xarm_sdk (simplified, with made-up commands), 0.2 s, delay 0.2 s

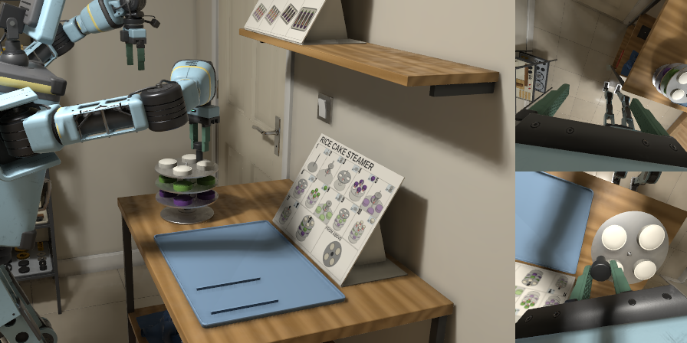R 509 -171 236, -1 -1 -100, -39 92 -1, 32. L 481 309 403, 0 0 -100, 0 -100 0, 110. Base. Camera -163 -1718 725, 46 83 -32, 88 -48 2
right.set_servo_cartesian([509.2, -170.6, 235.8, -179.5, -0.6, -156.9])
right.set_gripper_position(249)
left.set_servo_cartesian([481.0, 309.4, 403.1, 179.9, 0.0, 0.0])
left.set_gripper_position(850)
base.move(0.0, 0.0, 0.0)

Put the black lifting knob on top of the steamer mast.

right.set_servo_cartesian([503.7, -102.0, 237.7, -180.0, -0.8, -145.3])
right.set_gripper_position(203)
left.set_servo_cartesian([480.9, 309.5, 403.4, 179.9, -0.1, 0.0])
base.move(0.0, -0.1, 0.0)
